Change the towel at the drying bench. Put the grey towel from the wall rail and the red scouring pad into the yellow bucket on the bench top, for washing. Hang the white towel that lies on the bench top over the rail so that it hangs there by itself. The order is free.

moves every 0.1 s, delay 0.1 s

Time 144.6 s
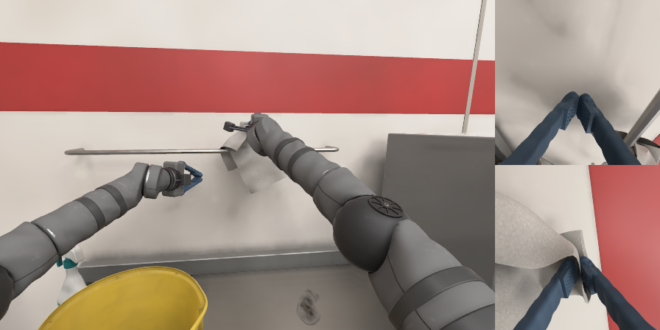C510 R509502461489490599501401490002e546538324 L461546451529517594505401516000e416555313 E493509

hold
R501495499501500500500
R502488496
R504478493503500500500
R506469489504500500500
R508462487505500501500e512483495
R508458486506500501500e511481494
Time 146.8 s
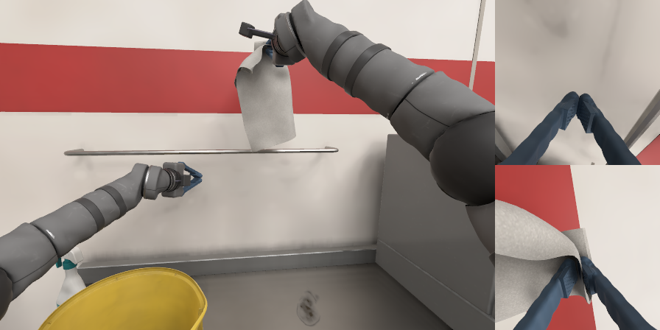C510 R522445426489480597502402480002e568510310 L461546451529517594505401516000e416555312 E493509

R508481461494500499500e515479477
R507484465495500499500
R506486471495500500500
R504491479
R503493487
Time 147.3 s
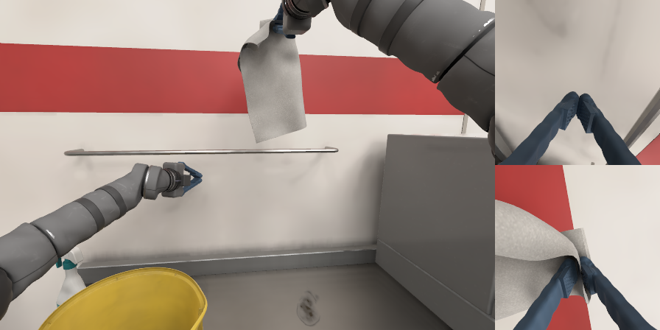C510 R525437410489487599501401487002e574502301 L461546451529517594505401516000e416555313 E493509

R502497493499500500500
R501498497
hold
hold
hold
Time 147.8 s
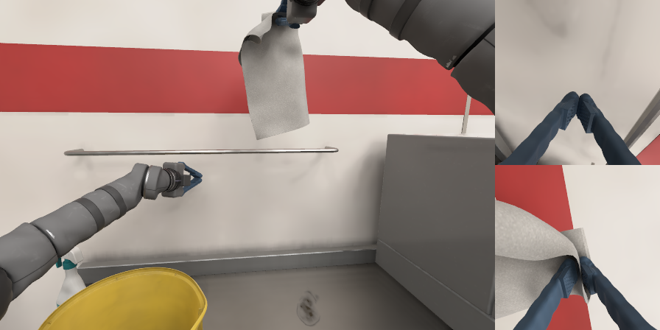C510 R525436406489489599501401489002e575501299 L461546451529517594505401516000e416555312 E493509

hold
hold
hold
hold
hold
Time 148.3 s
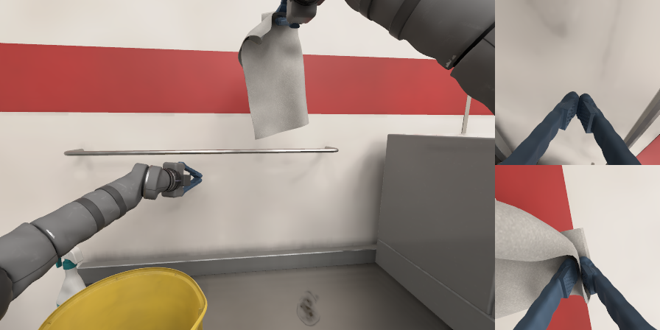C510 R525436406489489599501401489002e575501299 L461546451529517594505401516000e416555312 E493509

hold
hold
hold
hold
hold
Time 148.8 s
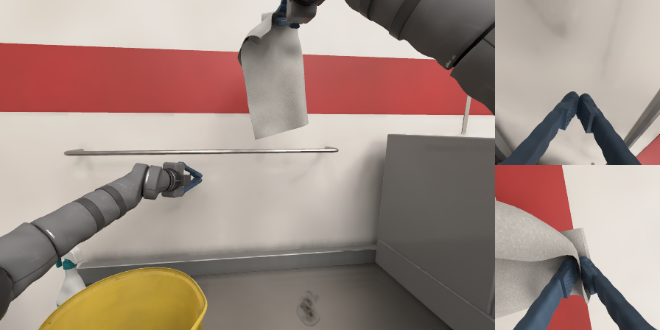C510 R525436406489489599501401489002e575501299 L461546451529517594505401516000e416555312 E493509

hold
hold
hold
hold
hold
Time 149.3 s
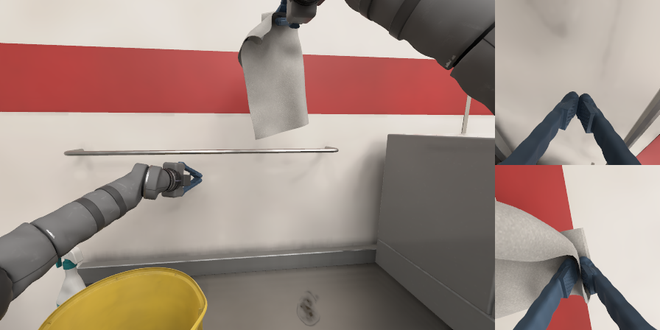C510 R525436406489489599501401489002e575501299 L461546451529517594505401516000e416555312 E493509

hold
hold
hold
hold
hold
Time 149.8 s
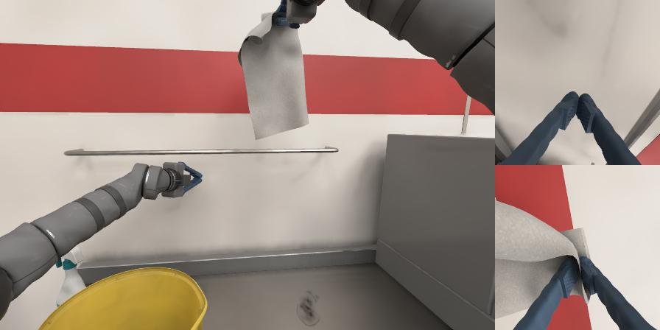C510 R525436406489489599501401489002e575501299 L461546451529517594505401516000e416555312 E493509

L506497496502502500540
L514493492504505500540
L526488484507510501540
L535484477509514501540
L542483470511517500540e482508495
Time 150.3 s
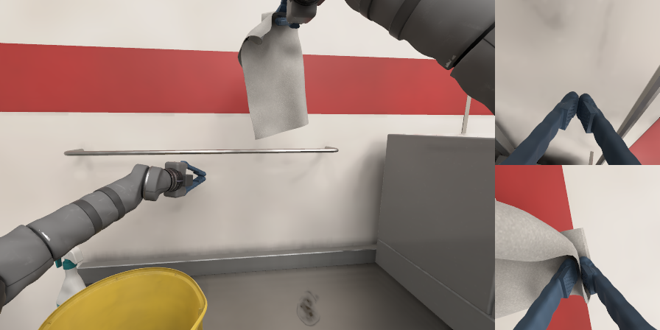C510 R525436406489489599501401489002e575501299 L466544448536513593507401511006e414556312 E493509

L543484465511517500540
L541487461511517499540
L539490457511516498528
L536494454510516496500
L532497451510515495500
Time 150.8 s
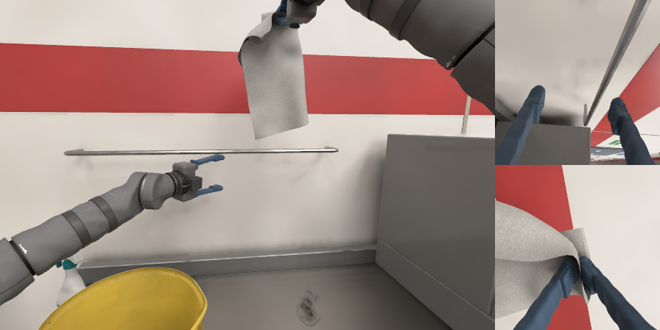C510 R525436406489489599501401489002e575501299 L483538433556499583507400494084e406560310 E493509

L527501447508513494500
L522506445507511492500
L516510444506509491500
L513511444505506489500
L514504449506500487500
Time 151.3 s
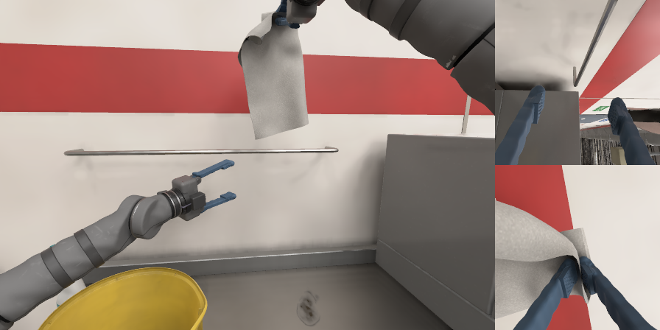C510 R525436406489489599501401489002e575501299 L493540411568484572495402483084e397576306 E493509

L513496458506494486500e546599492
L508492473505491487500e554582494
L498499500500500500500
hold
L499498498
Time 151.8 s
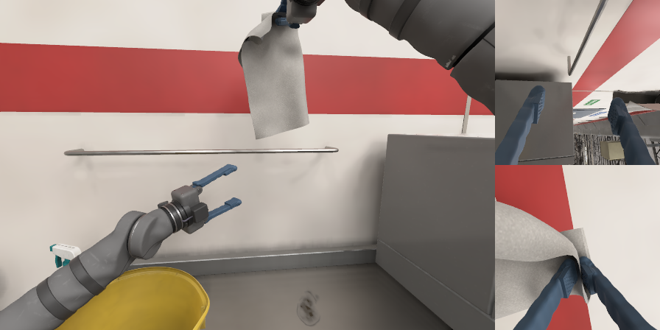C510 R525436406489489599501401489002e575501299 L495540403568479571489402481084e399591304 E493509

hold
hold
hold
hold
L500500500
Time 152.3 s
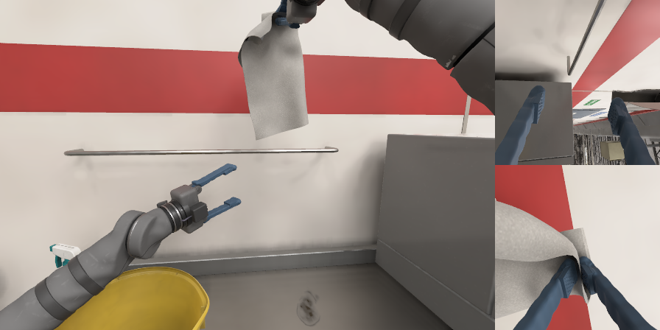C510 R525436406489489599501401489002e575501299 L495540403568479571490402481084e398591304 E493509

hold
hold
hold
hold
Le496493499
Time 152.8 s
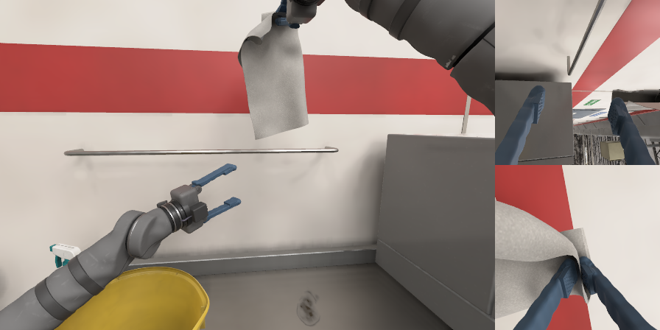C510 R525436406489489599501401489002e575501299 L495540403568479571490402481084e398591304 E493509

Le491485499
Le488478498
Le488476498
Le490477498
Le491479498
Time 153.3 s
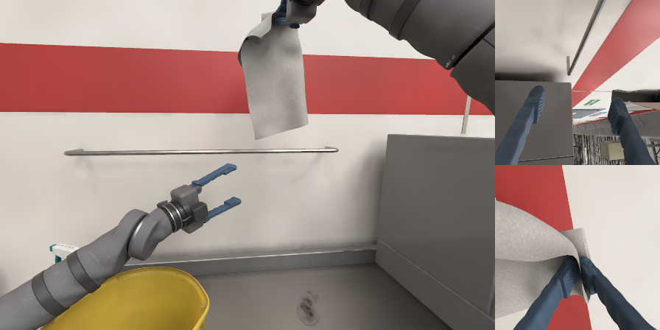C510 R525436406489489599501401489002e575501299 L495540403567479571489402481084e396585303 E493509

Le493481498
Le494483498
hold
hold
hold
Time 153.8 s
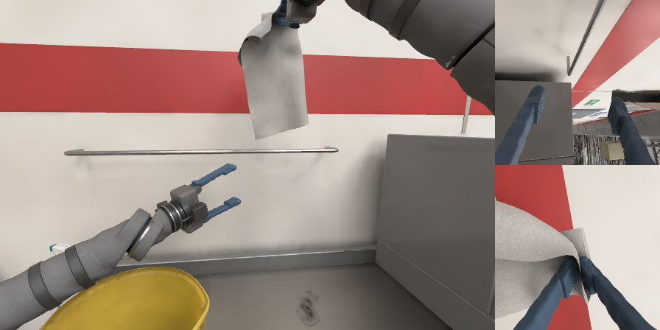C510 R525436406489489599501401489002e575501299 L495540403567479571489402481084e393578302 E493509

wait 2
L501500500
L503499498500501500500
L508499496500503500500
L514498493501505500500
L520497490501506500500
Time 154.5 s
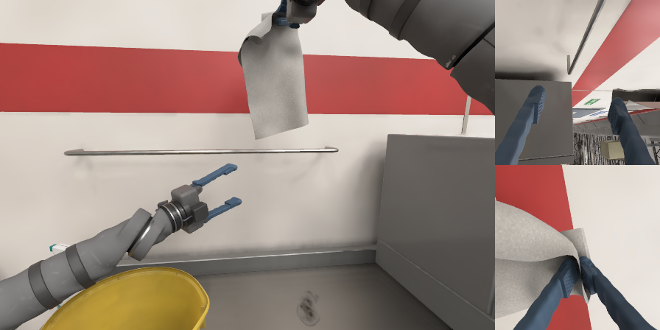C510 R525436406489489599501401489002e575501299 L496540402568479570489402481084e393577302 E493509

L526495486501508500500
L531493482502510500500
L535490478502512499500
L538488475503513498500
L540485473503514497500
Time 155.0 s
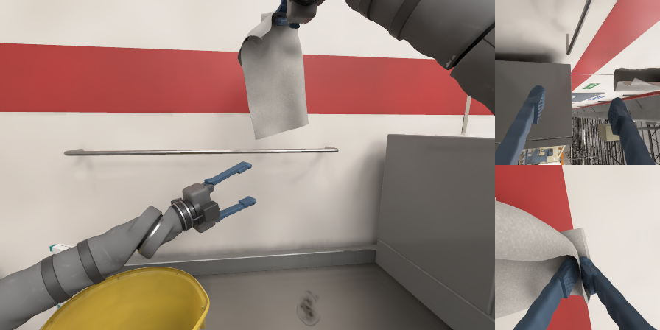C510 R525436406489489599501401489002e575501299 L507538396576477561487403480084e396574305 E493509

L540481471504515496500e515484509
L540478469505515495500e516480509
L538474468506514494500e517479508
L537471468506512492500e519479509
L534467471506511490500e521478508
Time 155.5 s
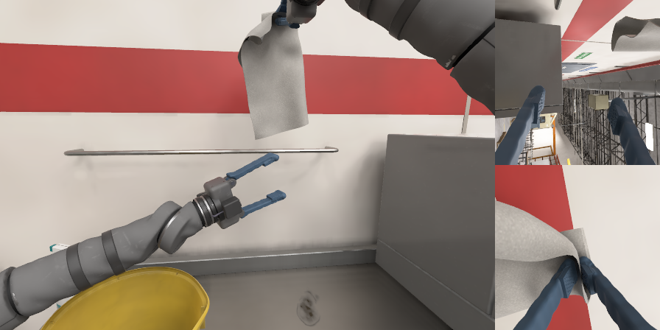C510 R525436406489489599501401489002e575501299 L524530384585469542477405478084e402568308 E493509

L530466474506509488500e522477508
L526465479505506487500e523477507
L522464484505503486500e524477506
L519465490504499486500e525477505
L515467497503496486500e525477504
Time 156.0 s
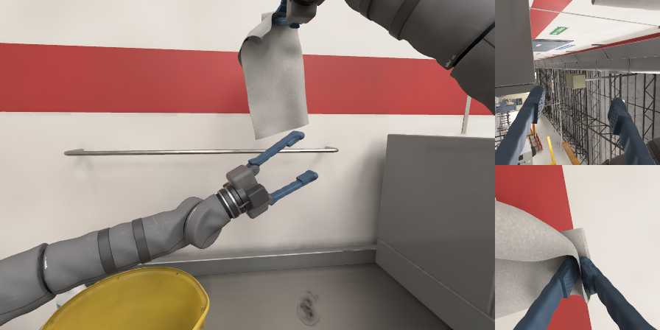C510 R525436406489489599501401489002e575501299 L536515373583452529459413475084e412558311 E493509

L511470503502492487500e525477503
L508473508501489488500e525477502
L505477514500486489500e525477501
L502482518499483490500e525478500
L500488522498481492500e525479499
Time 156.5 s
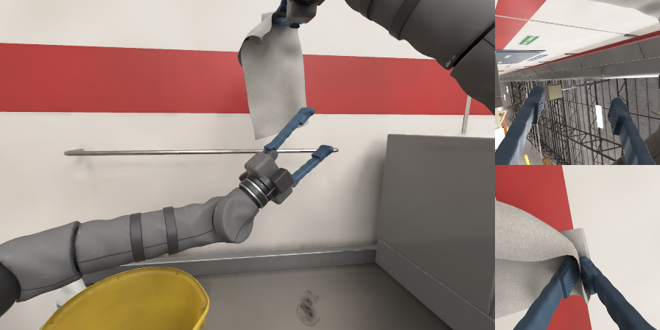C510 R525436406489489599501401489002e575501299 L541503374570437535447422466084e422548313 E493509

L498492523497479494500e524479498
L496496524497478496500e523480497
L494500524496478498500e522481497
L493504523496478500500e520482496
L492506522495478501500e519484496
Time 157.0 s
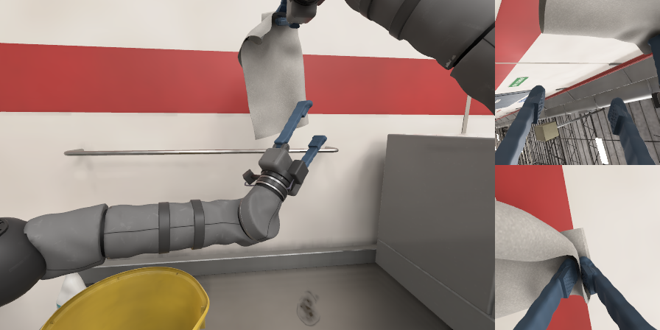C510 R525436406489489599501401489002e575501299 L540499384551433554452426453084e432540312 E493509

L491507520495479502500e518485496
L491508517495480503500e517487496
L491508515496482504500e514488496
L492508512496484504500e513490496
L493507510496487503500e511492497
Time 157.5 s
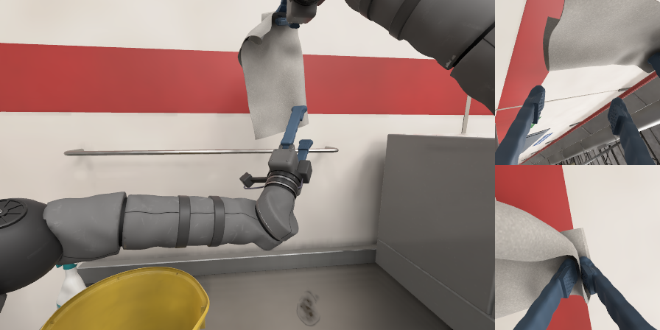C510 R525436406489489599501401489002e575501299 L537502392535438570470421446084e439534310 E493509

L494506507497489503500e509493497
L495505505498492502500e507496498
L496503504
L498501502499498500500
L500500501499499500500
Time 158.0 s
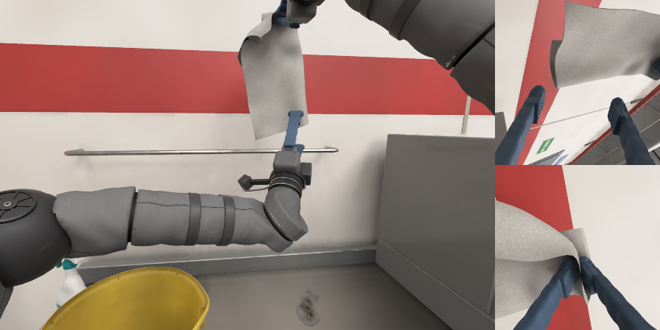C510 R525436406489489599501401489002e575501299 L534504395526442577481418445084e442531309 E493509

hold
hold
hold
hold
L501500504501501499466
L502499510502501497500
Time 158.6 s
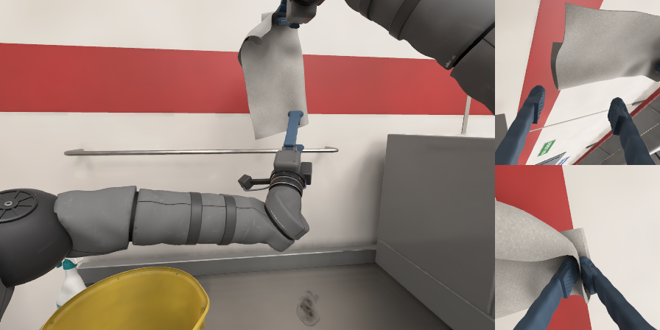C510 R525436406489489599501401489002e575501299 L534504395526443578482418446084e443531309 E493509

L503498521503502494500
L504497529503503492500
L504495533503503492500e529517505
L505492532503503493500e532514502
L506488527502502495500
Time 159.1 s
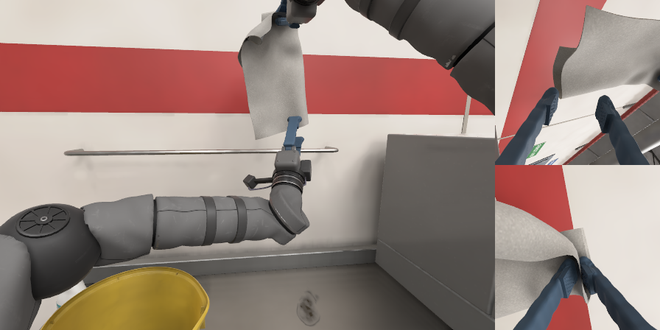C510 R525436406489489599501401489002e575501299 L536503404523438575474422444050e450537311 E493509

L506485523
L505484520
L505483518
L504484516
L504485513
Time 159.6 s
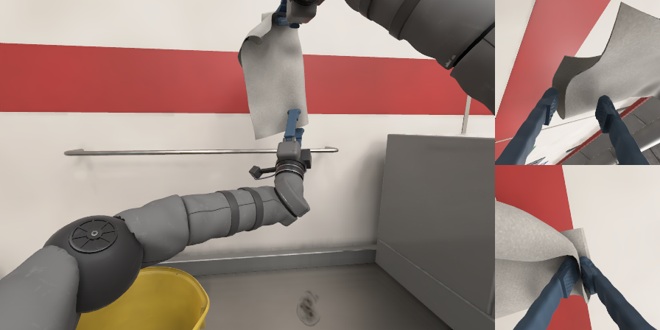C510 R525436406489489599501401489002e575501299 L538497414521435573469424442050e462539310 E493509

L503489510500500500500
L502493507
L501497504
hold
hold
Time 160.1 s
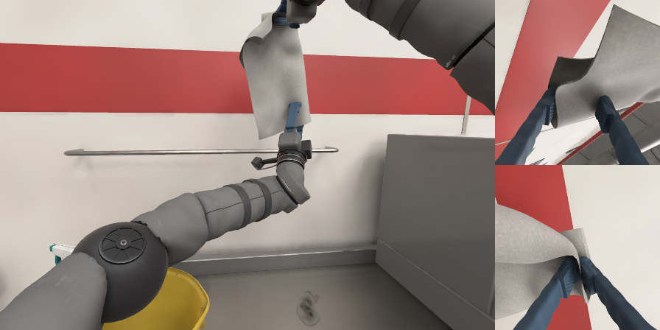C510 R525436406489489599501401489002e575501299 L539493418521435573469424442050e469541309 E493509

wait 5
L500500500500500500460
L500500500500500500490
L500500500500500500490
L500500500500500500490
L500500500500500500490
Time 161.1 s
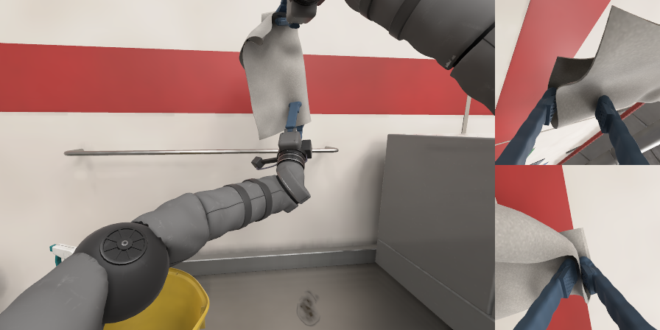C510 R525436406489489599501401489002e575501299 L539493418521435573469424442043e469541309 E493509

L500500500500500500460
hold
hold
hold
hold
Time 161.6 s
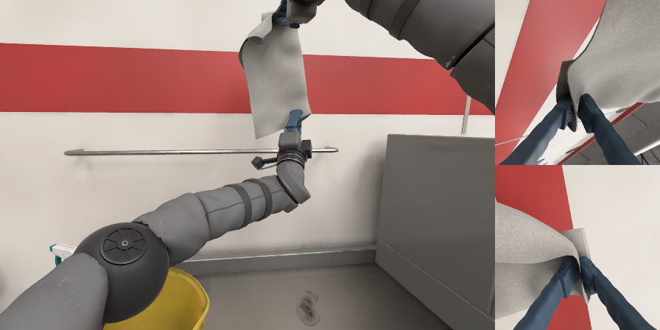C510 R525436406489489599501401489002e575501299 L539493418521435573469424442002e469541309 E493509

hold
L500499500
hold
hold
hold
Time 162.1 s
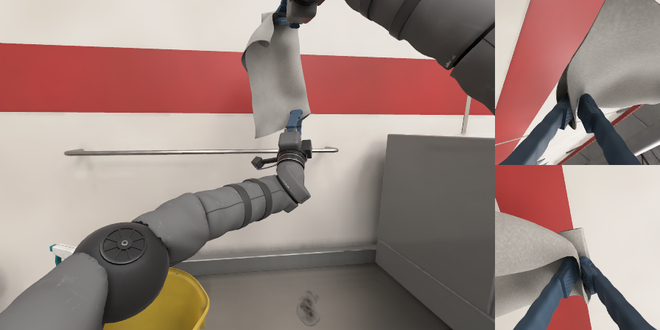C510 R525436406489489599501401489002e575501299 L539493418521435573469424442002e469541309 E493509

hold
hold
hold
hold
hold
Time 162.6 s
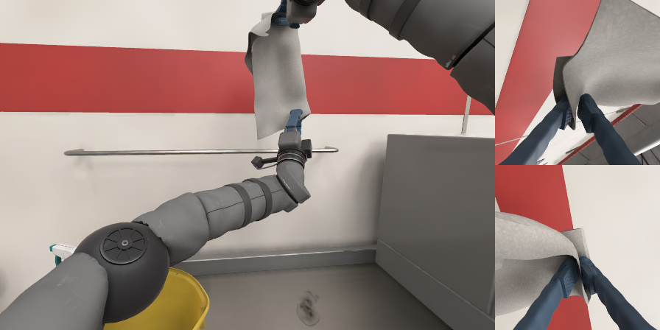C510 R525436406489489599501401489002e575501299 L539493418521435573469424442002e469541309 E493509

hold
hold
hold
hold
hold
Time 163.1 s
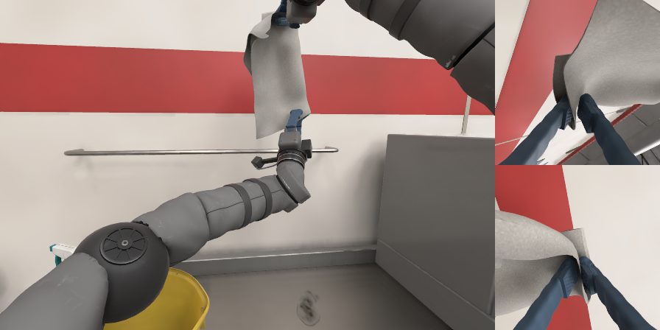C510 R525436406489489599501401489002e575501299 L539493418521435573469424442002e469541309 E493509

hold
hold
hold
hold
hold
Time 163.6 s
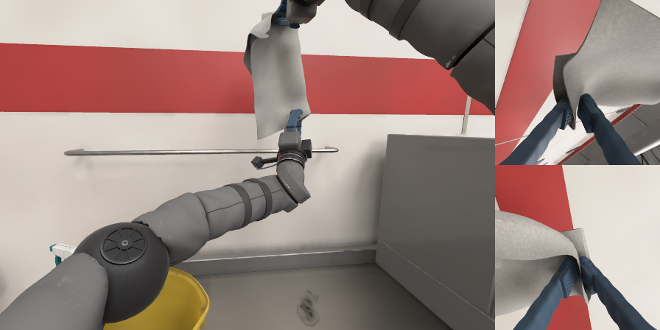C510 R525436406489489599501401489002e575501299 L539493418521435573469424442002e469541309 E493509

hold
hold
hold
hold
R501502500 L494501502
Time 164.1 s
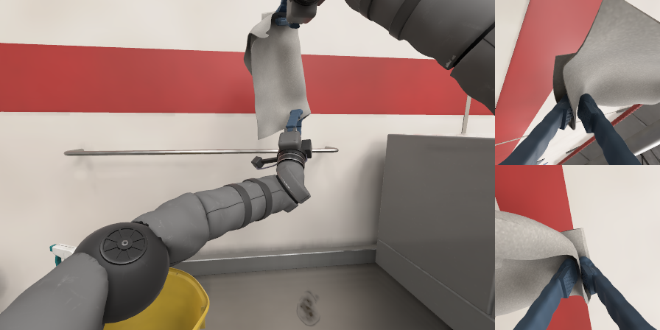C510 R525436406489489599501401489002e575501299 L539493418521435573469424442002e469541309 E493509

R503504500 L486503504500500501500
R505508501 L473505508499500502500
R508512501 L463506510499501504500e461489505
R513521501500501500500 L456506513499500505500e458489504
R518530500 L455508514500500505500e461491503
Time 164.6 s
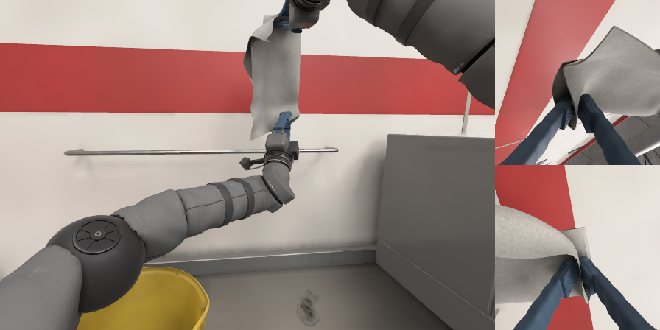C510 R527439406489489599501401489002e578502299 L530494421523437574471423443002e461539310 E493509

R520539498 L458508516500498504500
R518543495 L462509519500497504500
R512544491 L470509521500495504500
R505542488 L478509521500493504500
R500534488499499499500 L486506518501493503500
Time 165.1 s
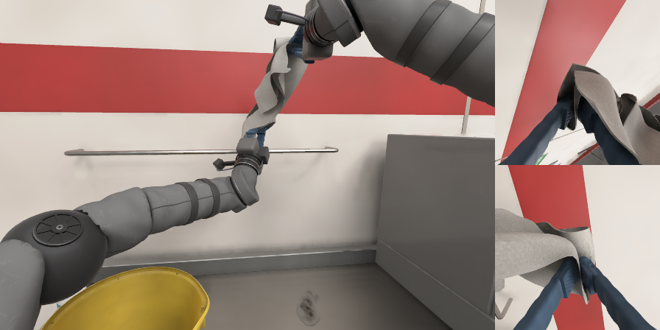C510 R534455404490489599501401489002e595508300 L514498428524438575478421442002e449538312 E493509

R497524490 L494506513500494502500
R498513494499499500500 L498503507
hold
R500501499
hold
